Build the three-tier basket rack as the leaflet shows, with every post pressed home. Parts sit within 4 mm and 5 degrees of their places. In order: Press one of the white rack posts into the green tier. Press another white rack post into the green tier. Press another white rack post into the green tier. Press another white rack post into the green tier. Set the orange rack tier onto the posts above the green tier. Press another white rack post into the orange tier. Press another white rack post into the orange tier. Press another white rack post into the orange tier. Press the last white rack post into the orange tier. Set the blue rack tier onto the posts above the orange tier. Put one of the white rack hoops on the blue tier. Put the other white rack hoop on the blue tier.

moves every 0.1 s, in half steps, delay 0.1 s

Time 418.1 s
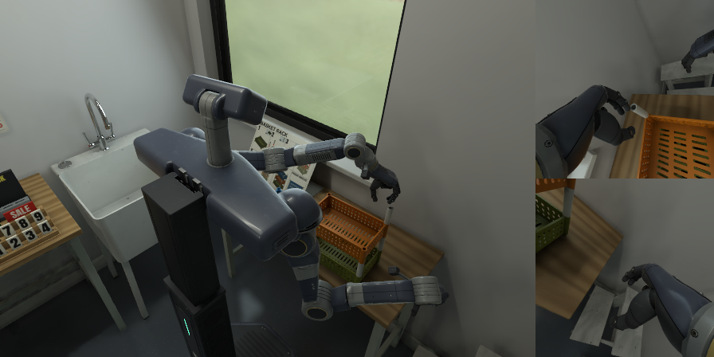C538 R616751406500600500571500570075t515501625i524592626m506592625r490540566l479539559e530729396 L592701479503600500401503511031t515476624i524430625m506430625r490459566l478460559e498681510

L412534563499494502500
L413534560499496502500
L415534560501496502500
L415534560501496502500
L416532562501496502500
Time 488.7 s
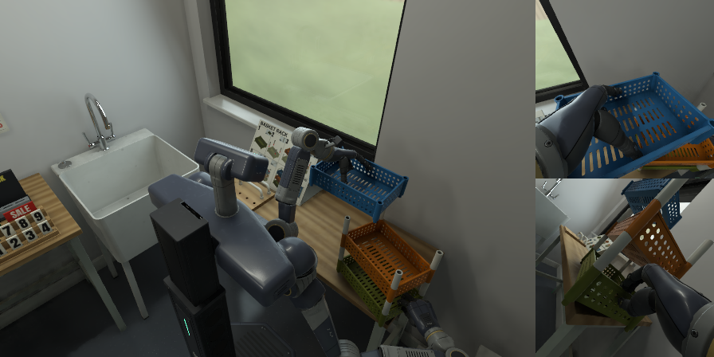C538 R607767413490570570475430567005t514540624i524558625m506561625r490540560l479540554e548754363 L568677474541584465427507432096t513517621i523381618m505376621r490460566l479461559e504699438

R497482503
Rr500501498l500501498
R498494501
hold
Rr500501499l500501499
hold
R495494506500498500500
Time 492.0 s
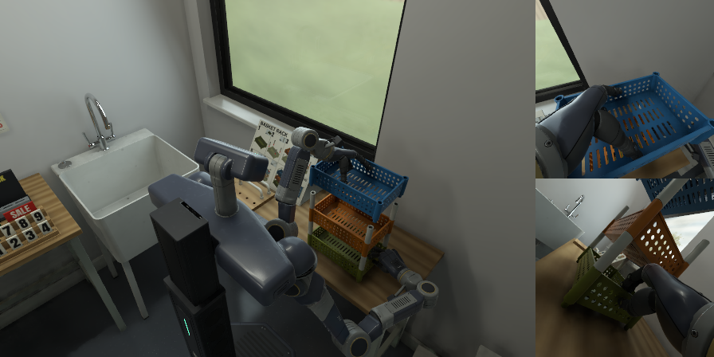C538 R594767463472569566460429558004t514540624i524557625m506562625r489543556l478541551e555757380 L568677474541584465427508432096t513517621i523381618m505376621r490460566l479461559e504699437

L510512526
L515518537497504497500
L518520541497504497500
L516522541497504497500
L514526533497504497500
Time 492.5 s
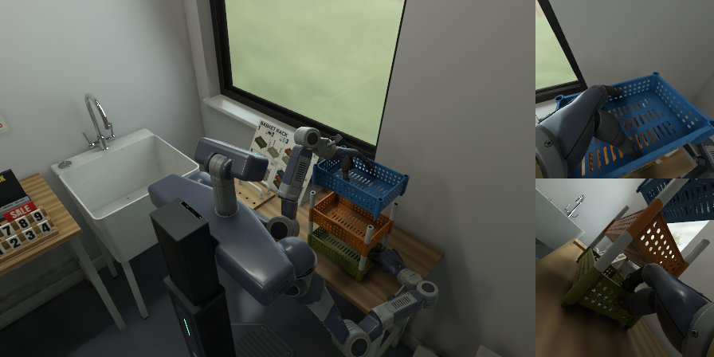C538 R594767463472569566460429558004t514540624i524557625m506562625r489543556l478541551e555757380 L572680482542583462426507434096t513517621i523381618m504376621r490460566l479461559e506700442

L506528521
L500526508
L497518503
L496510501
hold
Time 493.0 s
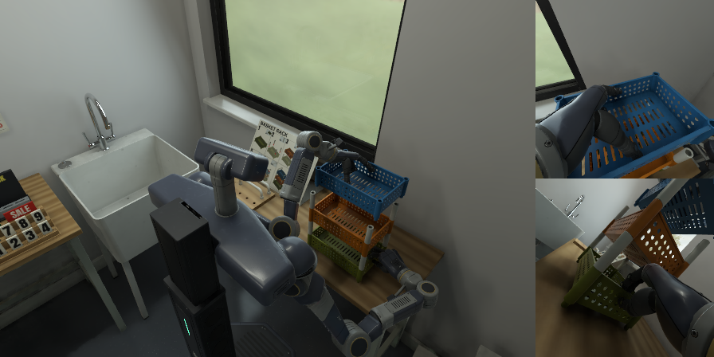C538 R594767463472569566460429558004t514540624i524557625m506562625r489543556l478541551e555757380 L574688487542582460424507435096t513517621i523381618m504376621r490460566l479461559e507705445

hold
hold
hold
L491500498
L486506496
Rt507519492m500491495 L483512492
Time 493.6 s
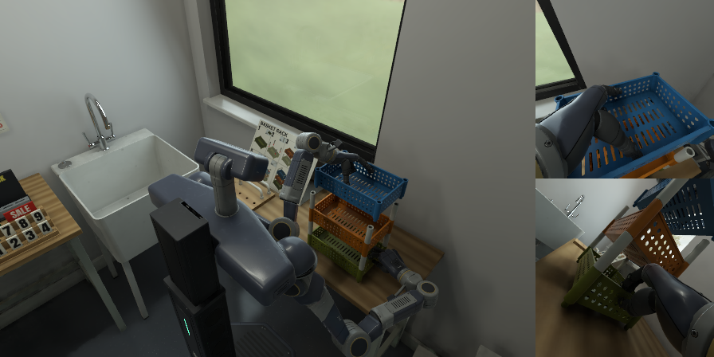C538 R594767463472569566460429558004t514540624i524557625m506562625r489543556l478541551e555757380 L574689487542582460424507435096t513517621i523381618m504376621r490460566l479461559e506705444

L481514493e492510486
L484510494
L489504497
L494506500
L498510499
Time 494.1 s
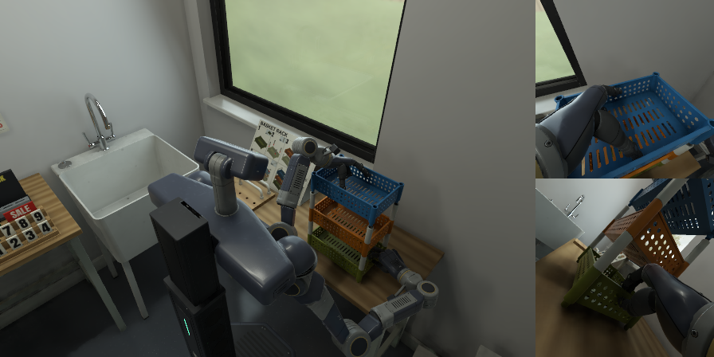C538 R594767463472569566460429558004t514540624i524558625m506562625r489543556l478541551e555756380 L570692485542582460425507435096t513517621i523381618m504376621r490460566l479461559e505708441

L498514501
L496516501
L496514501
L496512499
L496506499
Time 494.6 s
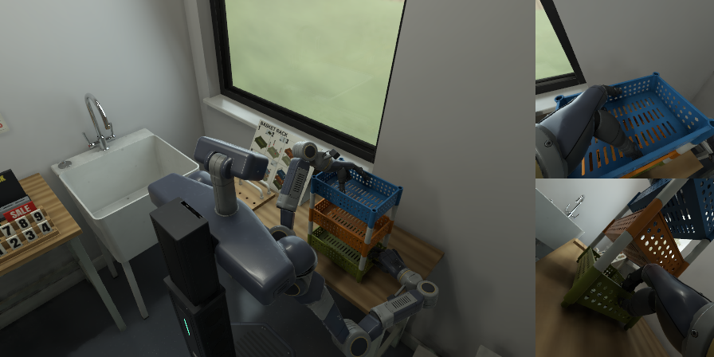C538 R594767463472570566460429558004t514540624i524558625m506562625r489543556l478541551e555756380 L571697485542582460425507435096t513517621i523381618m505376621r490460566l479461559e504711441

hold
hold
R498500501500500500500t504510497i499495498m500495498 Lt502486503i501521507m501526504
Rt500499500i500499500m500499500 Lt502483503i501524507m501530504
Rt500498500i500501500m500501500 Lt501482504i501519505
Rt500497500i500502500m500503500 L498500501t500494502i500508501m501513501
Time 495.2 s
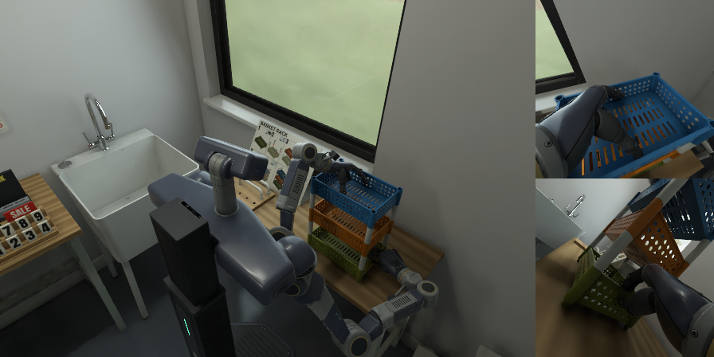C538 R594767463473570566460429558005t514540624i524558625m506563625r489543556l478541551e555756380 L570697485542582460425508435096t514515621i523392623m505386623r490460566l479461559e504712441

Rt500496500i500503500m500504500 Li500504500
Rt500488501i500508500m500508500r500499502l500499502
Rt501479500i500516500m500513500r501497503l501497503
Rt501484500i500512500m500509500r500499505l500498505 Lt500500499
Rt501491500m500503500r500499503l500499503 L496498499t500497499
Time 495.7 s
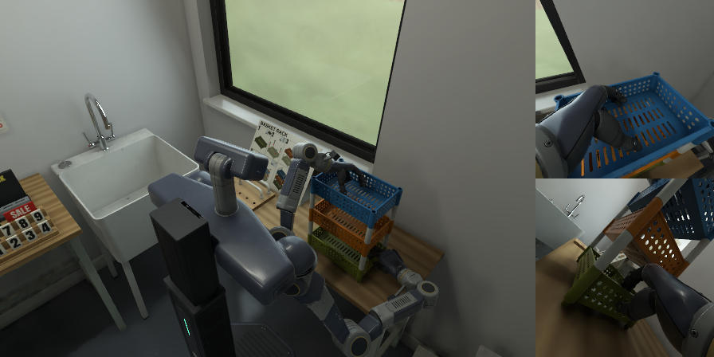C538 R594767463472570566460429558026t514528624i524567625m507572626r490542557l478540553e555756380 L571697485542582460424507435081t515503625i524407625m507407625r490460566l479461559e504712441

Rr500501505l500500502 Lt500496500
Rr500499505l501500502 Lt500494501i500504501m500504500
Rm500499500r500499505 Lt500498500i500501500m500501500
hold
Rl500500502 Lm500498500
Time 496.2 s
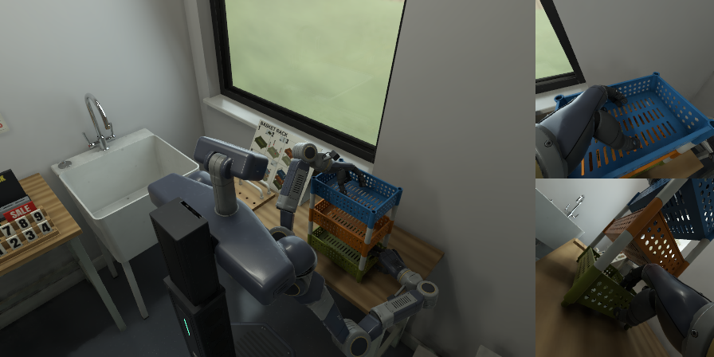C538 R594767463472569566460429558040t515519624i524574625m507575625r490541564l479539557e555756380 L571697485542582460424507435074t515498625i524409626m507409625r490460566l479461559e504712441

R498494499 Li500499500
R499486496l500500502 Li500499500
R502480491
R507480488
R512484484
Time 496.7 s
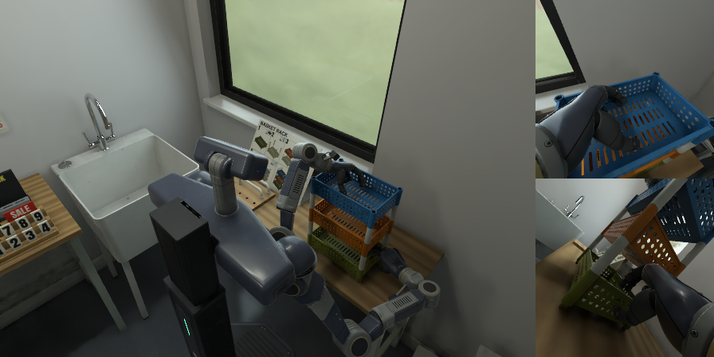C538 R595764461472570566460429558040t515519624i524574625m506574625r490540566l479539559e555756380 L571697485542582460424507435075t515498624i524408625m507408625r490460566l479461559e504712441

R517486480
R524488474
R532490466
R525490466500504500500
R513488471500512500500
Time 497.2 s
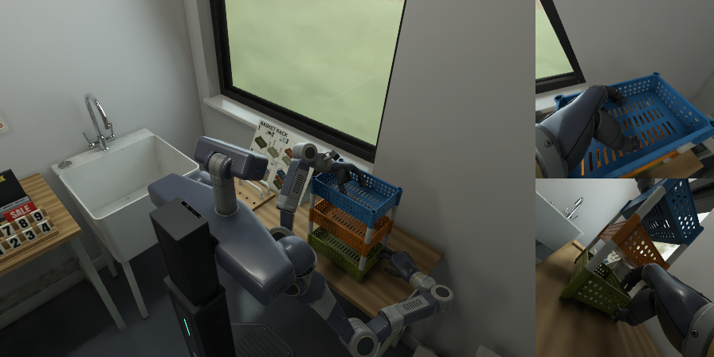C538 R601762455472569566460429558040t515519624i524574625m506574625r490540566l479539559e559752379 L571697485542582460424507435075t515498624i524408625m507408625r490460566l479461559e504712441

R505488474500518500500e478514473
R502486470500522500500
R503484468500524500500
R502484470500526500500
R500486473500524500500
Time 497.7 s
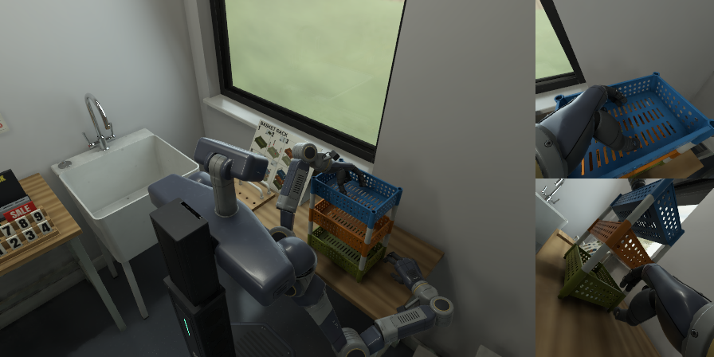C538 R605758446486569571473429565040t515519624i524574625m506574625r490540566l479539559e553756373 L570697485542582460424507435075t515498624i524408625m507408625r490460566l479461559e504713441

R500488477500518500500
R501490483500514500500
R501492489500510500500
R498494494
R497498497500502500500
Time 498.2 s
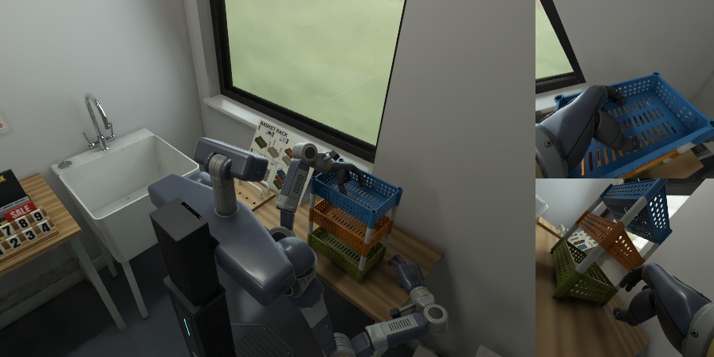C538 R606756441496569572482429568040t515519624i524574625m506574625r490540566l479539559e545760370 L571697485542582460424507435075t515498624i524408625m507408625r490460566l479461559e504713441

hold
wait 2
R496496501 L496496501
R496488501e503488497 L496490501e499490498
R498480501e503478497 L496480499e499480498
R498472501e502470499 L496472499e499472498
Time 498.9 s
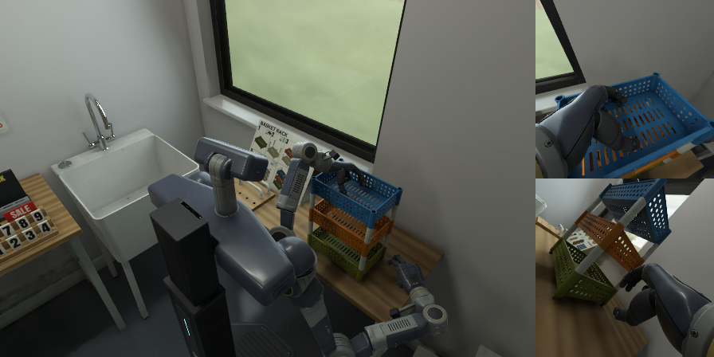C538 R606755441496569572483429568040t515519624i524574625m506574625r490540566l479539559e545759370 L571696485542582460425507435075t515498624i524408625m507408625r490460566l479461559e504712441

R498464499e502464499 L498464499e500466500
R498454499e502458499 L498456501e501458502
R498448501e504456499 L496448501e503452503
R496450501e504458499 L496450499e502454501
R496456501e502460499 L496458499e501460502
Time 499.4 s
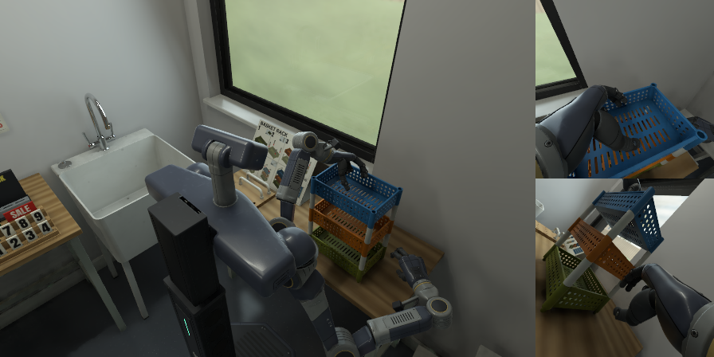C538 R606744441496569572483429568040t515519624i524574625m506574625r490540566l479539559e545749370 L570685485542582460424507435075t515498624i524408625m507408625r490460566l479461559e504701441

R498458499e502460501 L498460501e500462500
R498458499e502460501 L498460501e501460502
R496462501e500460500 L496462501e500462500
R496460501e502458499 L496460501e500462500
R498456501e502458499 L496456499e501460502
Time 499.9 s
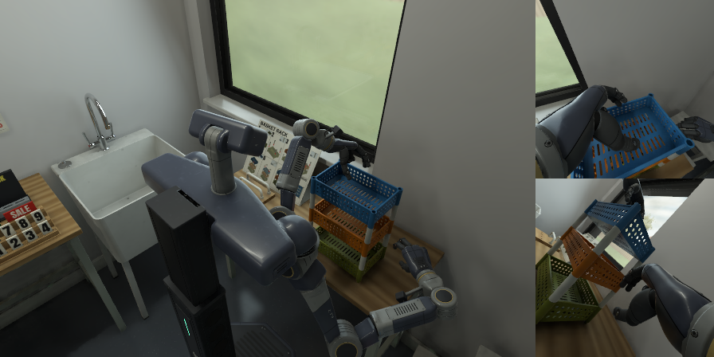C538 R606733441496569572483429568040t515519624i524574625m506574625r490540566l479539559e545738370 L571674485542582460424507435075t515498624i524408625m507408625r490460566l479461559e504690441

R498458499e502458501 L496458499e500460500
R496458499e502458501 L496458501e500458500
R496456501e502458499 L498456501e501458502
R498458501e502458499 L498458499e501460502
R498458501e502458501 L496458499e500460500
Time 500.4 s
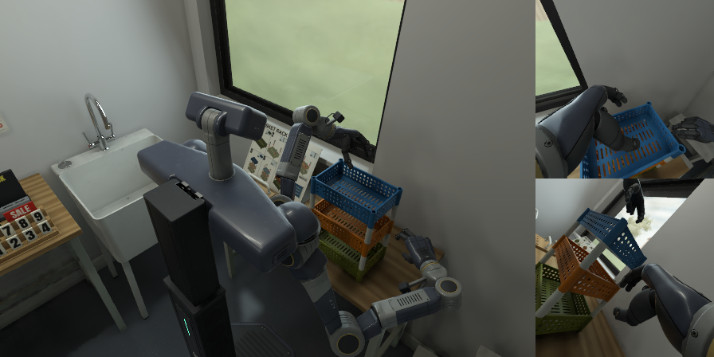C538 R606721441496569572483429568040t515519624i524574625m506574625r490540566l479539559e545727370 L571663485542582460424507435075t515498624i524408625m507408625r490460566l479461559e504678441

R496456499e502458501 L496458499e500458500
R496456499e502458499 L496458501e500458500
R498458501e502458499 L496458501e500460500
R498460501e502458501 L496460499e500462500
R496458501e502458501 L496460499e500462500
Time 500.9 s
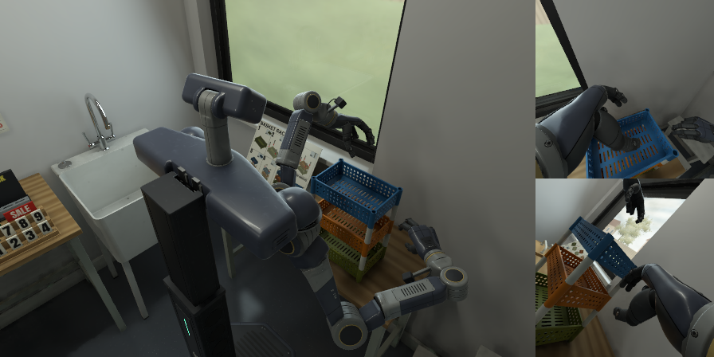C538 R606709441496569572483429568040t515519624i524574625m506574625r490540566l479539559e545715370 L571651485542582460424507435075t515498624i524408625m507408625r490460566l479461559e504667441

R496456499e502458499 L496456499e501458502
R496456499e502458499 L496456501e501458502
R496458499e502458499 L496460501e500460500
R498462501e502460501 L496462501e500462500
R498468501e501462502 L496468499e498466499
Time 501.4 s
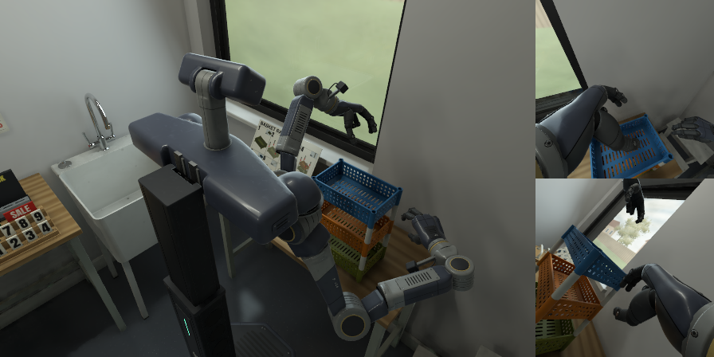C538 R606698441496569572483429568040t515519624i524574625m506574625r490540566l479539559e545704370 L571640485542582460424507435075t515498624i524408625m507408625r490460566l479461559e504655441

R496476501e499466502 L496476499e498474499
R496484499e500478500 L498486499e498486501
Le501494502
hold
L496496501
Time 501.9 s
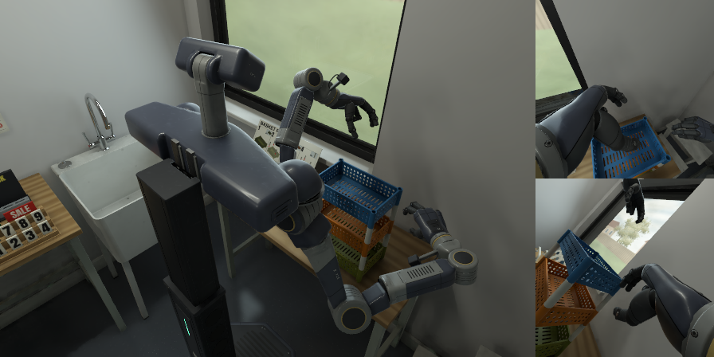C538 R606693441496569572483429568040t515519624i524574625m506574625r490540566l479539559e545697370 L571635485542582460424507435075t515498624i524408625m507408625r490460566l479461559e504650441

hold
hold
R502494499498506501500 L484510511503494503500t500494500i500506500m500506500
R506492498496514501500 L471526523504488507500t500487500i500512500m500512500
R510490497495520504500 L459538533505484509500i500512500m500512500
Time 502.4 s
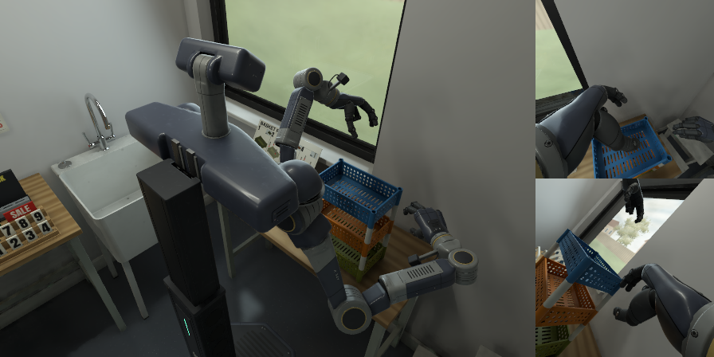C538 R606693441497570572485429569040t515519624i524574625m506574625r490540566l479539559e544697370 L570636486542582462426507434074t515498624i524409625m507408625r490460566l479461559e504651441

R511488495493524504500 L453548539507478510500t500489500i500512500m500512500
R515488494491528505500 L447558547508474512500t500490500i500512500m500512500
R519488494492532507500 L444564550508472514500t500491500i500512500m500512500e482550501
R519486494492532507500 L442568552509472516500t500491500i500505500m500505500e480550502
R521486492492532507500 L440568551509472516500t500497500i500504500m500504500
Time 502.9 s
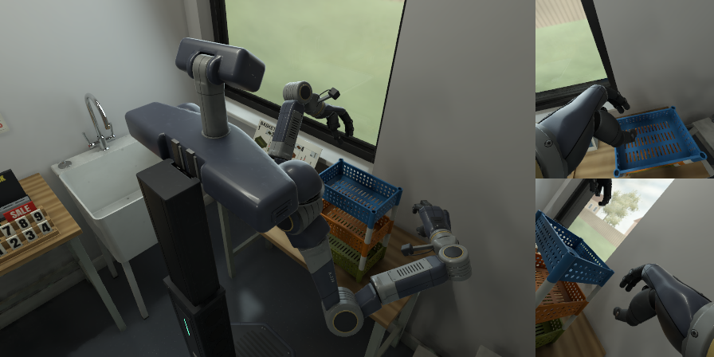C538 R612690439511575566506434575040t515519624i524574625m506574625r490540566l479539559e540699370 L557651498539589476441504419036t515480624i524429625m507428625r490460566l479461559e500663441

R523484493492532507500 L440568553507472517500t500497500
R523482493491532505500 L441568557506476515500
R525482493491532505500 L441568557506482513500t500491498i499505499m500505498r500500498l500500499
R529482494492532507500e509490487 L439566555504486513500t500498500i500501500m500501500r501500500l499500500
R535480492492532507500 L439566555504488513500r500500501l500500501
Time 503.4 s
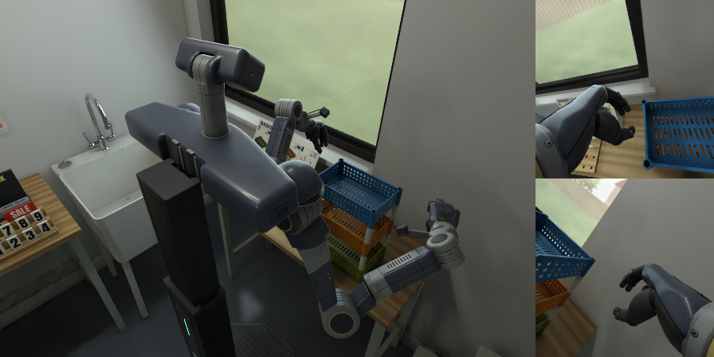C538 R620687437524581553533441574040t515519624i524574625m506574625r490540566l479539559e538700369 L541670514530595490461503408026t515474624i524433625m506433625r490460566l479461559e493678445

R540478488491532505500 L439566557503490512500m500498501r500500501l500500501e476538519
R547474489491530505500 L441568555503490512500i500499500
R552472487493528504500 L442568552503490512500i500499500
R550474486495522504500 L440568553503490512500
R542478486496516501500 L441568555503494512500
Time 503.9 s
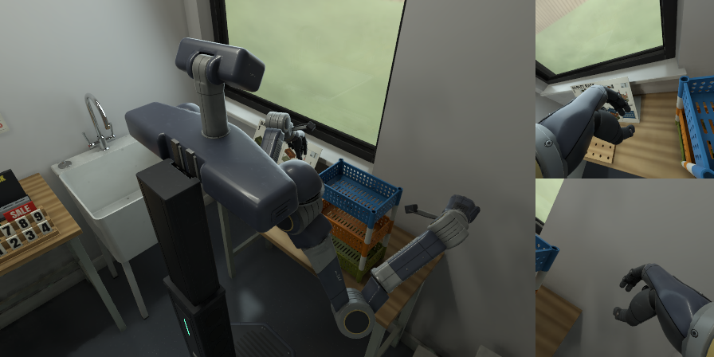C538 R633681433532586538556450565040t515519624i524574625m506574625r490540566l479539559e547694366 L525689529520598496470502405025t515473624i524433625m507433625r490460566l479461560e486689451

R528482490498510501500 L441570555503500510500
R515488494 L441570555502504508500e465532525
R503494497 L441568555502506508500
L441566555502508508500
L439566555502508508500
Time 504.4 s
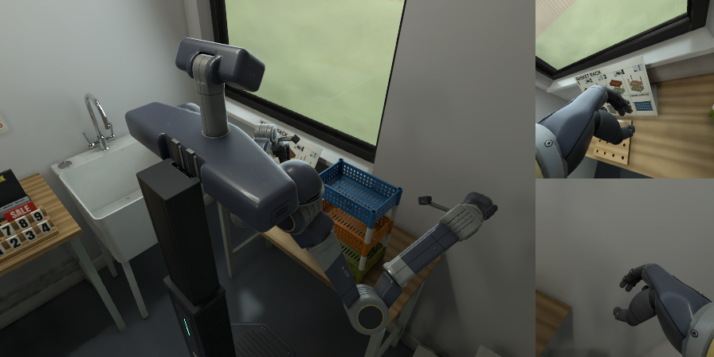C538 R641678431534588534562452562040t515519624i524574625m506574625r490540566l479539559e553689365 L509709544511599498470501405025t515473624i524433625m507433625r490460566l479461560e476699458

L438568558502508506500
L439570557502512506500
L441570557504516505500e478514531
L441568557503520503500
L441566555502524501500
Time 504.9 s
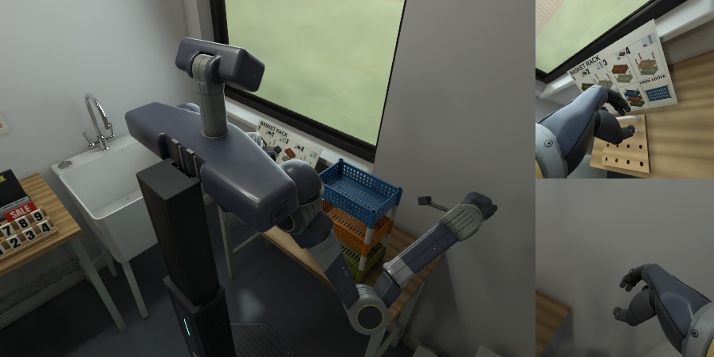C538 R640678431534588534562452562040t515519624i524574625m506574625r490540566l479539559e552689365 L493728560504600498459500409025t515473624i524433625m507433625r490460566l479461560e467705467

L441566555502526501500
L443568556502526501500
L446568557502526501500
L449568554503526503500
L456566544503522503500
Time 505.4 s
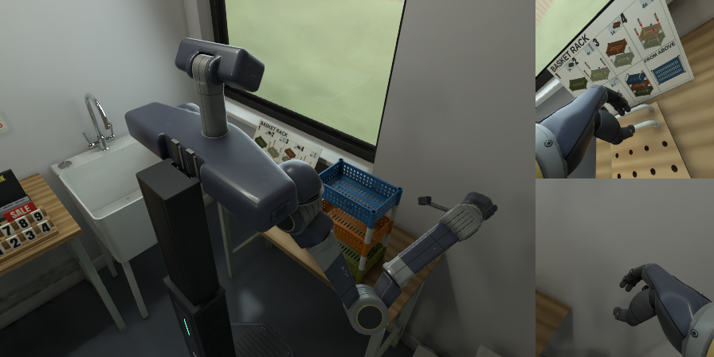C538 R640678431534588534562452562040t515519624i524574625m506574625r490540566l479539559e552689365 L477748576501600498439500421025t515473624i524433625m507433625r490460566l479461560e466705482

L465562531502516501500e500488550
L480552518
L493540506502504499500
L498522501
L498508499
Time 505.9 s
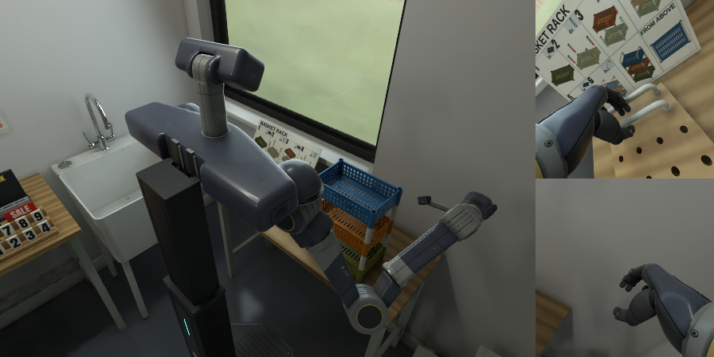C538 R640678431534588534562452562040t515519624i524574625m506574625r490540566l479539559e552689365 L470764583500600499429500430025t515473624i524433625m507433625r490460566l479461560e465703494

hold
hold
hold
Lt500496500i500504500m500504500
Lt500495500i500505500m500505500
Lt500495500i500505500m500505500
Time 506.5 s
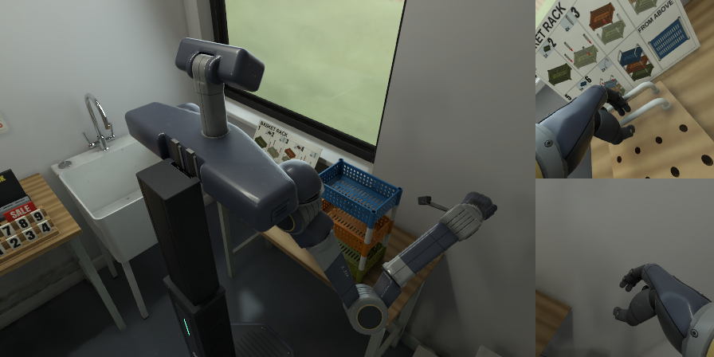C538 R640678431534588534562452562040t515519624i524574625m506574625r490540566l479539559e552689365 L470765583500600500429500430024t515473624i524433625m507433625r490460566l479461560e465703493

Lt500495500i500505500m500505500
Lt500496500i500505500m500505500
Lt500496500i500505500m500505500
Lt500499500i500501500m500501500
Lt500494498i499502499m500502499r500500499l500500499
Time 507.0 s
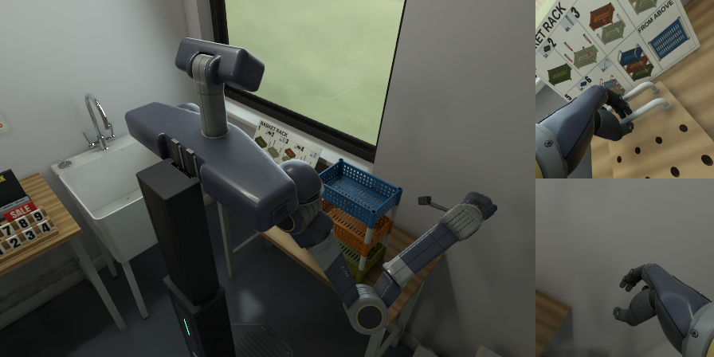C538 R640678431534588534562452562040t515519624i524574625m506574625r490540566l479539559e552689365 L470765583500600500429500430011t515467625i524441626m507441626r490460566l479461560e465703493

Lt501489496i499504498m499504497r500500497l500500497
Lt501487496i499505498m499505497l501500497
Lt501489496r500500497
Lt501488496i499507498m500506498r500500497l501499497
hold
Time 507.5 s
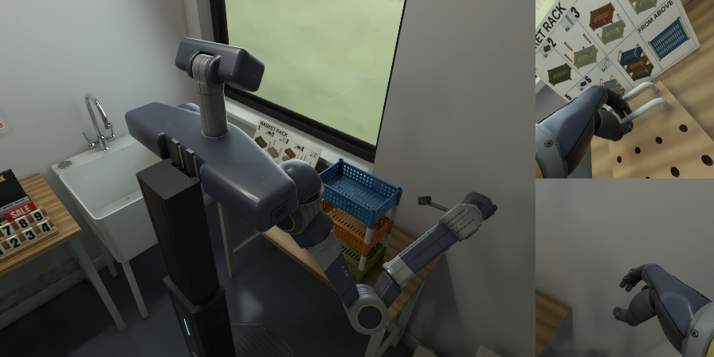C538 R640678431534588534562452562040t515519624i524574625m506574625r490540566l479539559e552689365 L470765583500600500429500430008t515465624i523441625m506441625r490460563l479461557e465703493

Lr500500497
Lr500500497l500500498
hold
L498490499i499506498r500499497l500500498
L498480499
